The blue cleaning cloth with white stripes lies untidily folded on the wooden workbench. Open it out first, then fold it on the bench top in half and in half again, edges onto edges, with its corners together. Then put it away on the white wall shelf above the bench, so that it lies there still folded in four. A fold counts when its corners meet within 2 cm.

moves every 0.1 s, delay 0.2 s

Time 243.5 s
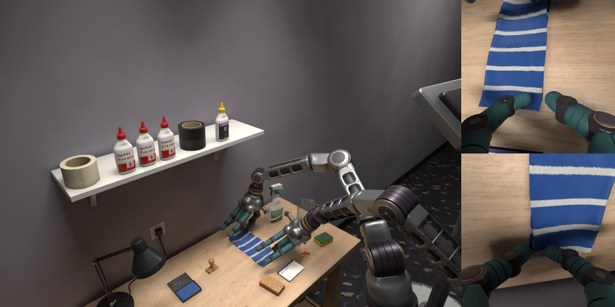C525 R522799627480598497426483435023t500473732i537664706m500525735r463661710e636674590 L565798579450582528570519569023t500527732i537336707m500476734r463336707e644658474

R505480503502500498500 L502471498e493494484
R503475501 L502467490502501499500
R500473498 L500465480504501500500
R498472492500500498500 L500462470506502500500
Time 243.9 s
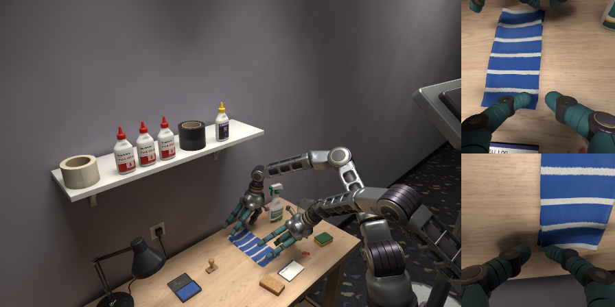C525 R524794630484599502426489434023t500473732i537664706m500524735r463661710e635669587 L567789581452583530571516568023t500527732i537336707m500476734r463336707e644654469

R494469485500500497500 L501461463506502500500
R490468478500500495500 L501461459506502500500e508471455
R488467474499500494500 L501462459507501500500e509474454
R487467472499500493500 L501462460507501500500e509477454
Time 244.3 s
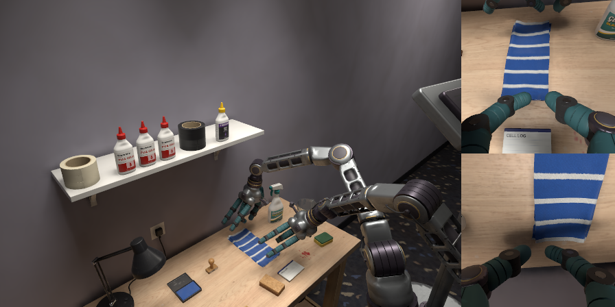C525 R523782626487599502425491434023t500473732i537664706m500524735r463661710e634664584 L568773568452579539573511568023t500527732i537336707m500476734r463336707e648641454

R487467471499500493500 L501462461506501500500
R487467471499500494500 L501462460506502500500
R489471475499500494500 L501468464505501500500
R494482485 L501482479
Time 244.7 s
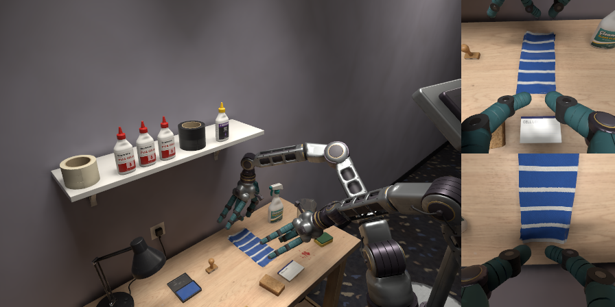C525 R518769614496600501425497434023t500473732i537664706m500524735r463661710e626658578 L568757552452574548574504567023t500527732i537336707m500476734r463336707e656628436

L501495495500500500500
hold
hold
R502497500
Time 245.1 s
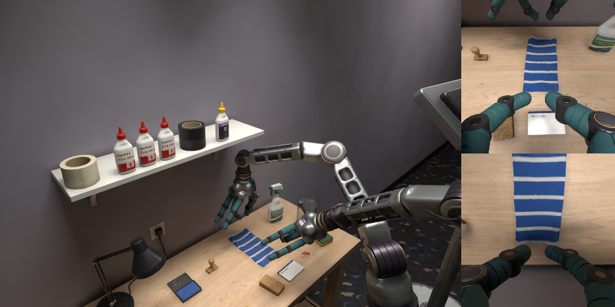C525 R515763609500600500425500434023t500473732i537664706m500524735r463661710e620656575 L568750545453571552575502566023t500527732i537336707m500476734r463336707e661623424

L502498498
R503497500 L503498498
R503497500 L503498499
hold
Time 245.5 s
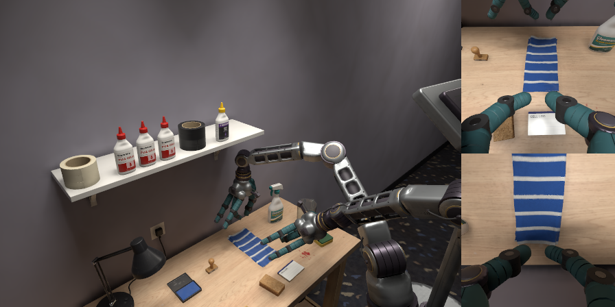C525 R515763609500600500425500434023t500473732i537664706m500524735r463661710e620656575 L568750545452572551575502566023t500527732i537336707m500476734r463336707e661623424

hold
hold
Rt500499501i500499501m500501501r500505496
Rt500485506i500492507m500515505r500498502
R502498500t500453509i500478516m500539506r500481513
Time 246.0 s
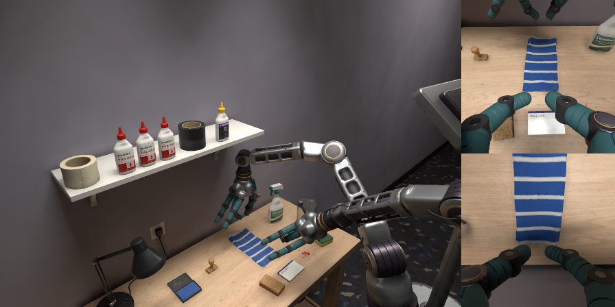C525 R516763609500600500425500434023t500473732i537664706m500524735r463661710e621656575 L568750545453572551575502566023t500527732i537336707m500476734r463336707e661623424

Rt500427505i500468521m500570504r500466522
Rt500426497i500463521m500572497r500460522
Ri500472514m500547495
Rt500471492i500483507m500529493r500485506
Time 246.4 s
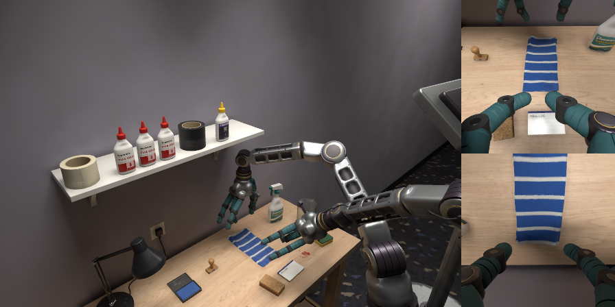C525 R516763609500600500425500434124t500423741i537639724m500575743r463638725e621656575 L568750545453572551575502566023t500527732i537336707m500476734r463336707e661623424

Rt500485495r500494502
Rt500490496
hold
R502499499500502500500t500504499i500497500m500497499r500496500 L501498498
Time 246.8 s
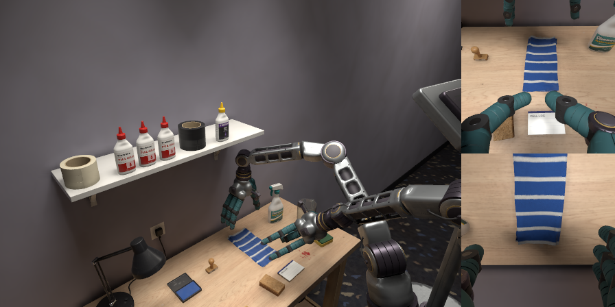C525 R516763609500600500425500434202t500384733i537617735m500615735r463617734e621656575 L568750545453572551575502566023t500527732i537336707m500476734r463336707e661623424

R504501496500511500500t500512500i500491500m500491499r500490500 L495497489498501501500
R507502493500519500500t500512500i500488500m500489500r500488500 L490497479496502501500
R508503491500523500500t500510500i500489500m500489500r500488500e499490491 L486496473495502501500
R508503490500523500500t500507500i500489500m500488500r500488500 L486496472495502501500
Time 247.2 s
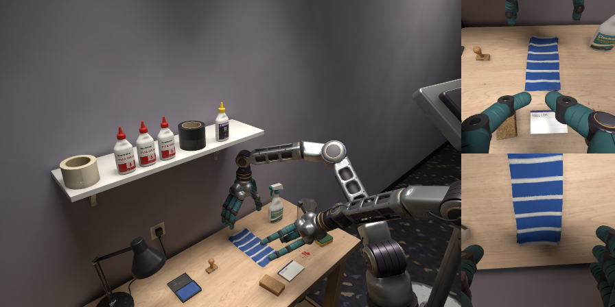C525 R517764609500600500418500443193t500389732i537610735m500610735r463610735e621655574 L567750542452572550575504566023t500527732i537336707m500476734r463336707e660623422

R509503491500522500500t500506500i500489500m500489500r500488500 L487497474494502502500
R509503493500522500500t500506500i500489500m500489500r500488500 L487498475494502502500e485509479
R508503493500522501500t500506499i500489500m500489500r500488500 L487497476495502501500
R508503492499522500500t500507499i500489500m500489500r500488500 L486496474495501501500
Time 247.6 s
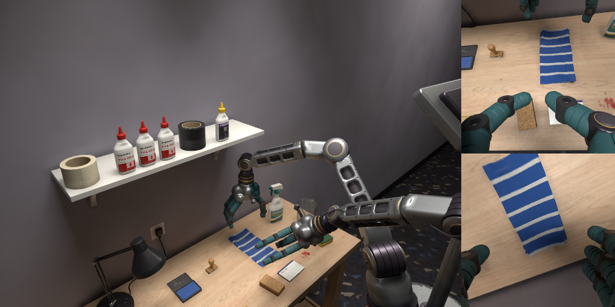C525 R519766605500600500404501474170t500397733i537596735m500596735r463595735e621649569 L561749531452575545577511563023t500527732i537336707m500476734r463336707e655625411

R508503491499522500500t500508500i500489500m500489500r500488500 L487495474495501502500
R508504492499522500500t500509500i500489500m500488500r500488500 L487495475494502502500
R509503492500522500500t500510500i500488500m500488500r500488500 L487496475494502502500
R508503492500522501500t500511500i500488500m500488500r500488500 L487497475494501501500
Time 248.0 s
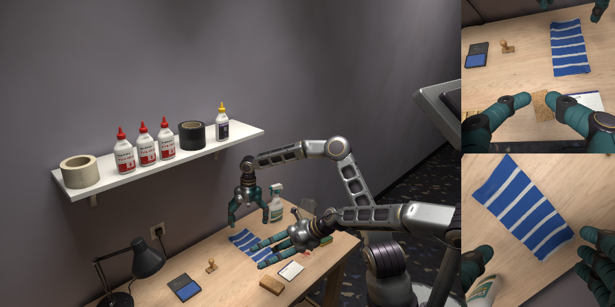C525 R522769601500600500400500508149t500405732i537583735m500582735r463580734e621645565 L555748520451577541578518560023t500527732i537336707m500476734r463336707e652627403

R508503492500522501500t500511500i500488500m500488500r500488500 L487496475495501501500
R509504493499522500500t500511500i500488500m500488500r500488500 L487495475495501502500e494506488
R508504493499522500500t500511500i500488500m500488500r500488500 L487495475495501502500
R506505494500523500500t500511500i500488500m500488500r500488500 L487496475494501502500
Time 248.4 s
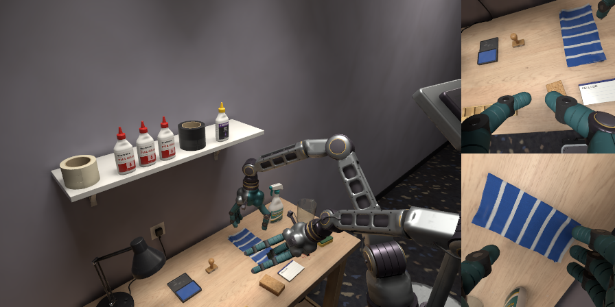C525 R525771598500600500409500541123t500417732i537569735m500568735r463566734e621640560 L549747509451579536579524556023t500527732i537336707m500476734r463336707e651629397

R506505495500523500500t500511500i500488500m500488500r500488500e493497494 L487496475494501502500
R505506494500520500500t500511500i500488500m500488500r500488500 L487496475494502502500
R506510494500514501500t500512500i500488500m500488500r500488500 L487496474494501502500
R506515494500507501500t500512500i500488500m500488500r500488500 L487496474494501502500
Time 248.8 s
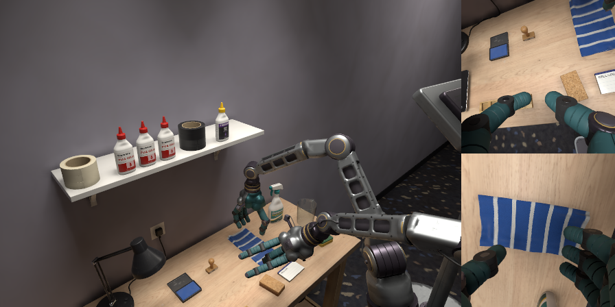C525 R527774596500600500428500569096t500429732i537554735m500554735r463552735e619638556 L542746499449581531580530552023t500527732i537336707m500476734r463336707e650630391

R506518497t500512500i500488500m500488500r500489500 L488496475495501502500
R504519497500500500500t500512500i500495500m500495500r500495500 L487496475495501502500e495505492
R503520498t500512500i500495500m500495500r500496500 L487496475494501502500e495506493
R501520499t500512500i500496500m500497500 L487496475494501502500
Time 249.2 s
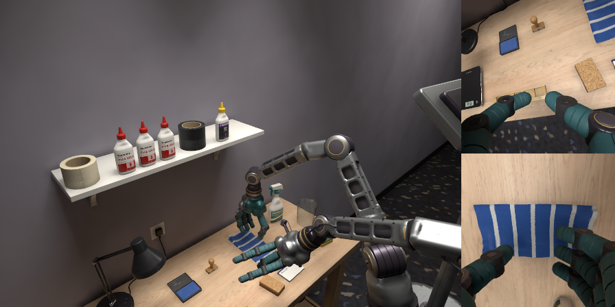C525 R529782594500600500435500576069t500442732i537540735m500540735r463538735e619638556 L536745488448581526581536547023t500527732i537336707m500476734r463336707e650631387

R502521500t500513500 L487496474494501502500
R502518500t500501500i500499500 L489495477495501502500
R502510500t500503499i500497500m500497500r500498500 L494497486
R501501500t500503500i500499500m500499500r500501500
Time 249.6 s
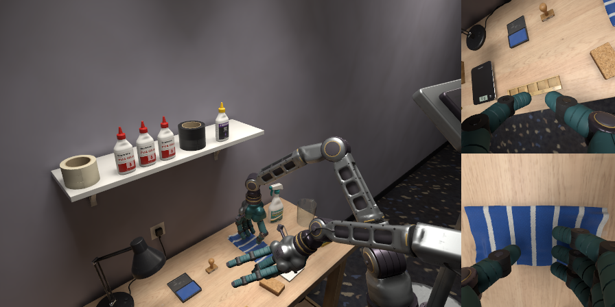C525 R529791594501600500435501576052t500456732i537536735m500536735r463536735e617643561 L530744477447582521581542542023t500527732i537336707m500476734r463336707e649633383

Rt500503500r500499500
Rt500505499i500499499m500499499r500499499
Rt500502500i500501500m500501500r500501500 L502498500499500500500
Ri500501500m500501500r500499500
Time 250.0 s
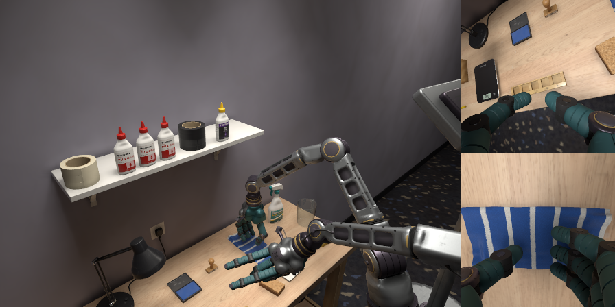C525 R529793594500600500435500576048t500458732i537535735m500535735r463535735e617644562 L529744475446582520581543541023t500527732i537336707m500476734r463336707e649633382

R501499500t500503499i500499500m500499500r500499500
R501500500t500506498i500497499m500497499r500497499
Rt500501500i500501500m500501500r500501500
Rt500500501
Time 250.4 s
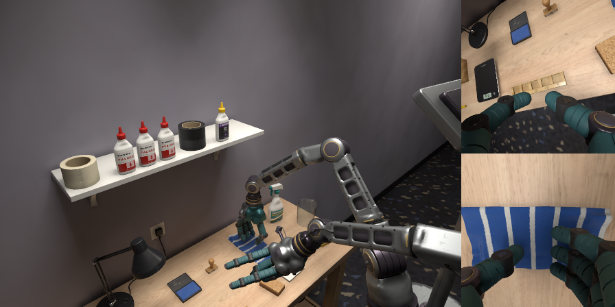C525 R529793594500600500435500576046t500460731i537535734m500534734r463534734e617644562 L529744475447582519581543541023t500527732i537336707m500476734r463336707e649633383

hold
hold
R502501500
R502507500
R501511500
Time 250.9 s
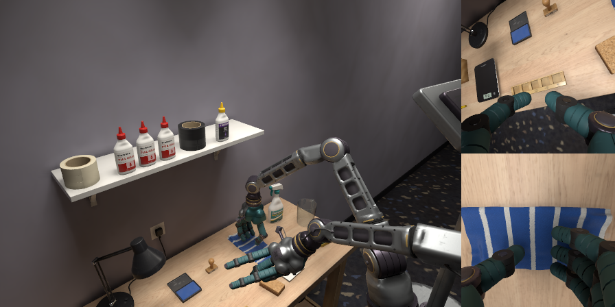C525 R529794594500600500435500576046t500461732i537535734m500535734r463535734e617644562 L529744475447582519581543541023t500527732i537336707m500476734r463336707e649633383

R501512500
R501512500
R501512500
R501508500
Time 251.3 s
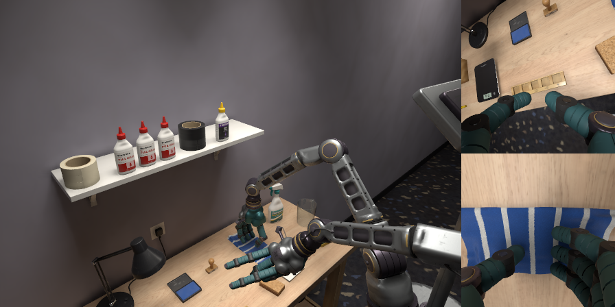C525 R529798594501600500435501576046t500461732i537535734m500535734r463535734e616647565 L529744475446582519581543541023t500527732i537336707m500476734r463336707e649633383

hold
L501498500
hold
Rt500501500i500501501r500501501
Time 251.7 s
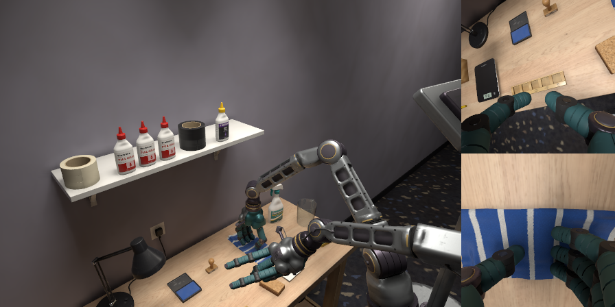C525 R528801594500600500435500576045t500461732i537535734m500535734r463535734e615649566 L529744475446582519581543541023t500527732i537336707m500476734r463336707e649633383

Rt500505500i500496501m500496501r500496501
hold
Rt500505500i500495500m500496500r500495500
Rt500505500i500495500m500494500r500494500
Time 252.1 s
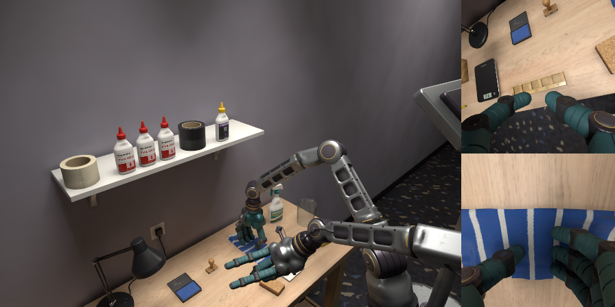C525 R528801594500600500435500576042t500463732i537534735m500534735r463534735e615649566 L529744475447582519581543541023t500527732i537336707m500476734r463336707e649633383

Rt500505500i500495500r500494500
Ri500495500m500495500r500495500
Rt500505500i500495500m500495500r500495500
Rt500505500i500495500m500495500r500495500
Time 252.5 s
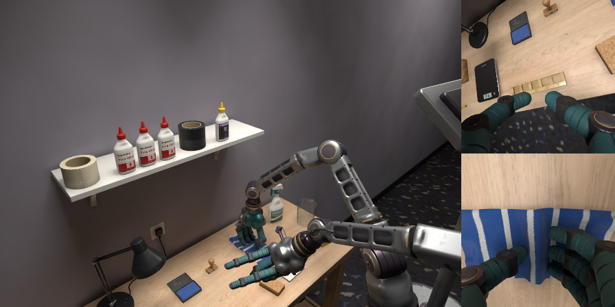C525 R528801594500600500435500576031t500468732i537528735m500528735r463527735e615649566 L529744475447582519581543541023t500527732i537336707m500476734r463336707e649633383

Ri500495500m500495500r500495500
Rt500504500i500495500m500495500r500495500
Rt500504500i500495500m500495500r500495500
Rt500504500i500496500m500495500r500495500
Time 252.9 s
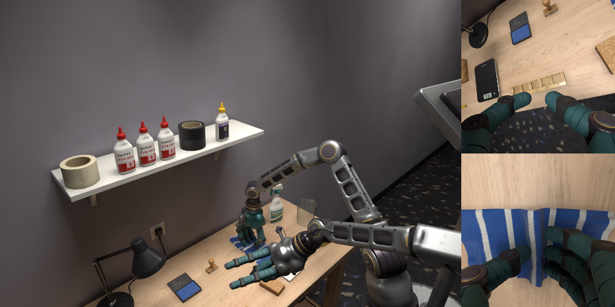C525 R528801594500600500435500576021t500473732i537523734m500522734r463522735e615649566 L529744475447582519581543541023t500527732i537336707m500476734r463336707e649633383

Rt500504500i500496500m500495500r500495500
Rt500504500i500496500m500495500r500495500
Rt500504500i500496500m500496500r500495500
Rt500504500i500496500m500496500r500495500
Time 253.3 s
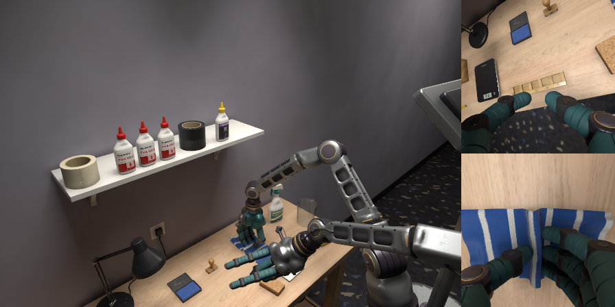C525 R528801594500600500435500576011t500477731i537518734m500517734r463516734e615649566 L529744475447582519581543541023t500527732i537336707m500476734r463336707e649633383

Ri500496500m500496500r500495500
Rt500504500i500496500m500496500r500495500
Ri500496500m500496500r500495500
Rt500504500i500496500m500496500r500495500
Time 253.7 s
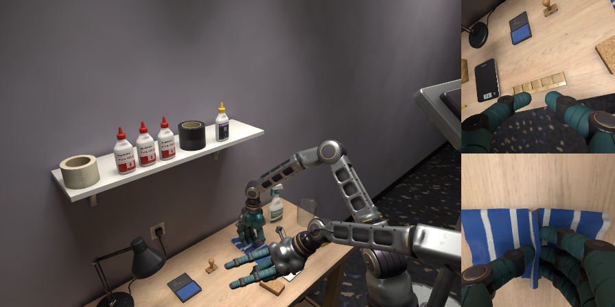C525 R528801594500600500435500576003t500481731i537513734m500512734r463510734e615649566 L529744475447582519581543541023t500527732i537336707m500476734r463336707e649633383

Rt500499500i500496500m500495500
Ri500496500m500499500
Ri500496500m500500499
Rt500503499i500501500m500498499
Rt500506498i500500499m500497499r500498499
